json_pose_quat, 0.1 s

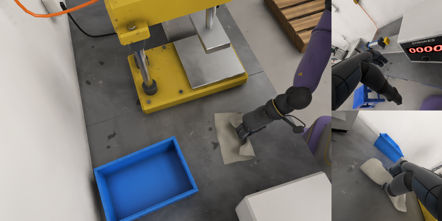R 244 -427 22, 14 -17 -98, 66 -72 22, 0, tips 17 38 104, 26 47 106, 7 48 106. L 353 -41 226, -8 0 -100, -100 0 8, 83, tips 17 11 104, 26 -92 107, 7 -92 107. Camera 618 -421 868, -35 -30 -89, -48 87 -11
{"right": {"position": [0.244, -0.427, 0.022], "rotation": [0.103, 0.927, 0.359, 0.036], "gripper": 0.000, "thumb": [0.017, 0.038, 0.104], "index": [0.026, 0.047, 0.106], "middle": [0.007, 0.048, 0.106]}, "left": {"position": [0.353, -0.041, 0.226], "rotation": [0.028, 0.707, -0.706, -0.026], "gripper": 0.083, "thumb": [0.017, 0.011, 0.104], "index": [0.026, -0.092, 0.107], "middle": [0.007, -0.092, 0.107]}}

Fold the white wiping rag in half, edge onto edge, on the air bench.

{"right": {"position": [0.244, -0.427, 0.020], "rotation": [0.103, 0.927, 0.360, 0.036], "thumb": [0.023, 0.070, 0.082], "index": [0.026, 0.025, 0.090], "middle": [0.007, 0.035, 0.100]}}
